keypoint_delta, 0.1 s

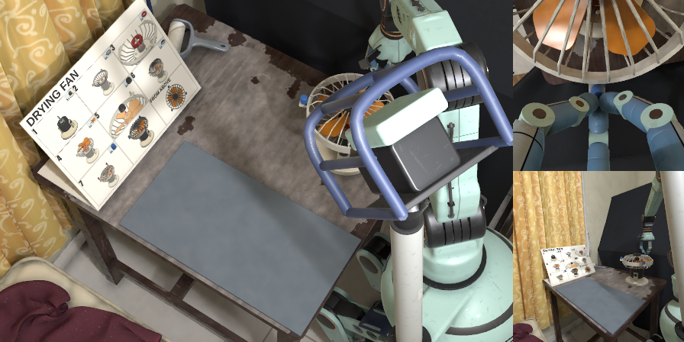R 268 1458 1048, 0 100 0, -27 0 96, 1, tips 0 -9 147, 8 5 147, -6 4 148. Base. Camera 1664, -2 88 48, 100 2 0

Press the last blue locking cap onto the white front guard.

R500501500499501504501501496t500507497i493496496m507495496 B500500500
